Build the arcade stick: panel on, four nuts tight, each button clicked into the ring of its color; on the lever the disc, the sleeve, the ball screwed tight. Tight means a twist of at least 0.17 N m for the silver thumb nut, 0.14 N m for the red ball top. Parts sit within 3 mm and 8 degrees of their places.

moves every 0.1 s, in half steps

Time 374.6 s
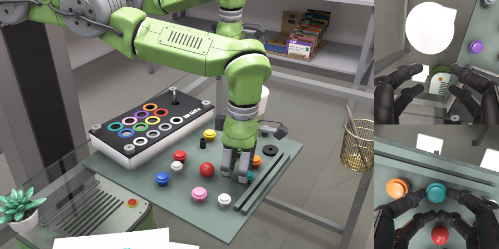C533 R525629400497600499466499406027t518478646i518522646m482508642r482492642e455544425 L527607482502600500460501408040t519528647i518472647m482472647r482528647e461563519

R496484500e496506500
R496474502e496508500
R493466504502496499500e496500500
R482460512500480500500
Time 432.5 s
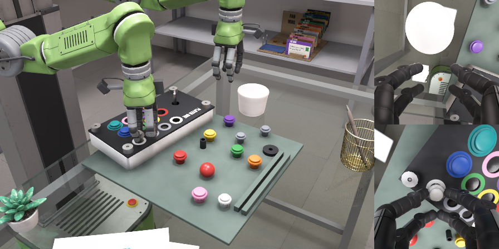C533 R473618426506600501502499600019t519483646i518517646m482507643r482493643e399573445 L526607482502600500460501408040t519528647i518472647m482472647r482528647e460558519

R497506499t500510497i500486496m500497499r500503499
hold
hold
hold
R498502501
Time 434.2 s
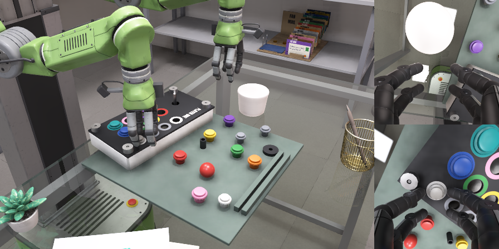C533 R473620426506600501502499600032t519476647i518524647m482523647r482477647e399574445 L526607482502600500460501408040t519528647i518472647m482472647r482528647e460558519

R499480503t500503500i500497500m500497500r500503500
R501482502t500509500i500491500m500495500r500505500
Ri500489500m500495500r500505500
R500496500i500494500m500495500r500505500
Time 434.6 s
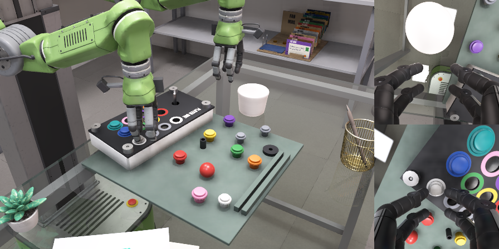C533 R474617426506600501502499600018t519483647i518517647m482519647r482481647e400573445 L526607482502600500460501408040t519528647i518472647m482472647r482528647e460558519

Rt500504500i500496500m500495500r500505500
Rt500505500i500494500m500495500r500505500
Rt500505500m500494500r500505500
Rt500506500i500494500m500494500r500506500
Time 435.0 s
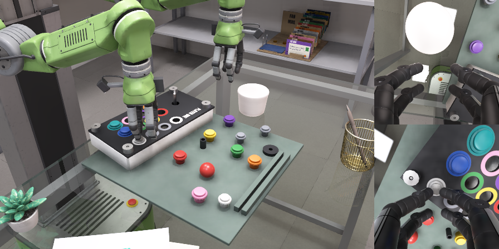C533 R474617426506600501502499600006t519489647i518511647m482514647r482486647e400572445 L526607482502600500460501408040t519528647i518472647m482472647r482528647e460558519

Rt500505500i500494500m500494500r500506500
Rt500506500i500494500m500494500r500506500
Rm500494500r500506500
R498502501t500504498i500494497m500496498r500504498
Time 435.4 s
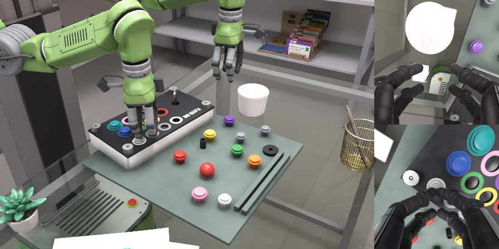C533 R474617426506600501502499600000t519494648i518507648m482507647r482493647e400572445 L526607482502600500460501408040t519528647i518472647m482472647r482528647e460558519

R498506501t500507497i500490495m500492496r500508496
R497510499t500509496i500487494m500489495r500511495
R497512499t500511495i500484493m500486494r500514494
R496514497
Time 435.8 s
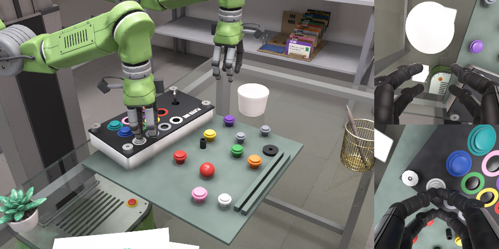C533 R474617426506600501502499600000t519495647i518506647m482505646r482494646e400573445 L526607482502600500460501408040t519528647i518472647m482472647r482528647e460558519

Ri500484493
hold
hold
R496502497
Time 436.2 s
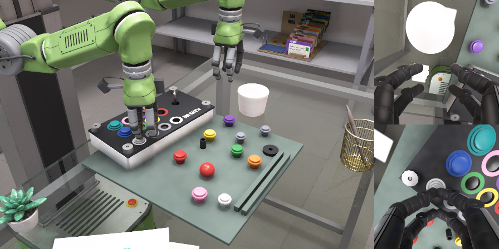C533 R474617426506600501502499600000t519495647i518506647m482505646r482494646e400573445 L526607482502600500460501408040t519528647i518472647m482472647r482528647e460558519

R500494496500496500500
R514486484499486498500t499507497i500489495m500491496r500509496
R529484469499476498500t499501498i500496497m500497498r500503498
R543488452500464500500t500492500i500507499m500507500r500493500
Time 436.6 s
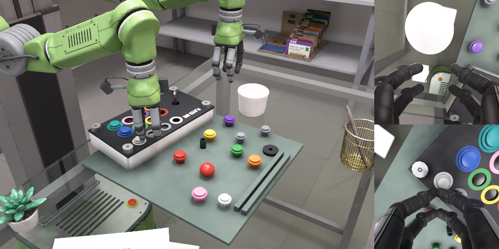C533 R477616422505600502492499600000t518494647i518506647m482506647r482494647e404572443 L526607482502600500460501408040t519528647i518472647m482472647r482528647e460558519

R557492440499452498500t500498500i500502500m500502500r500498500
R563492430499446498500t500494500i500507500m500507500r500494500
R563492428499444498500t500497500i500503500m500504500r500497500
R563494428499444498500t500492500i500508500m500509500r500492500
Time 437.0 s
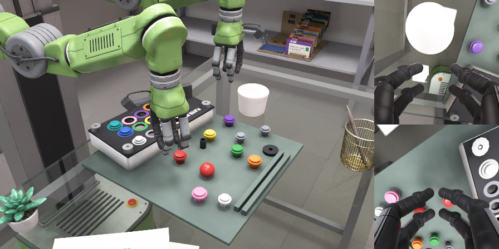C533 R490614407504600504455498589007t518488646i518512646m482512646r482489646e420569434 L527607482502600500460501408040t519528647i518472647m482472647r482528647e460558519

R561496431498446496500t500498500i500503500m500503500r500497500
R553500442498452496500t500494500i500507500m500507500r500493500
R545504453498460496500t500498500i500503500m500502500r500497500
R532504467498474496500t500492500i500508500m500508500r500492500
